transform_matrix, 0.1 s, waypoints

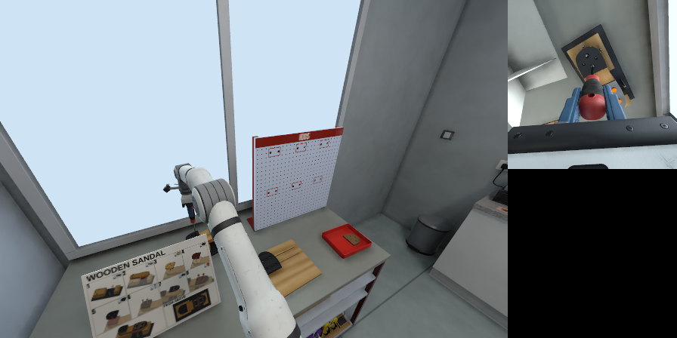R 751 112 281, 1 1 -100, 98 -20 1, 31. Base. Camera 6 112 843, 82 -38 -43, -42 -91 0
matrix: 0.196 0.981 0.008 0.751 0.981 -0.196 0.011 0.112 0.013 0.006 -1.000 0.281; gripper: 0.031
base: 0.000 0.000 0.000

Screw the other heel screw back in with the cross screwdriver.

matrix: 0.916 0.402 0.007 0.752 0.402 -0.916 0.006 0.113 0.009 -0.003 -1.000 0.277; gripper: 0.022
base: -0.001 0.000 0.000
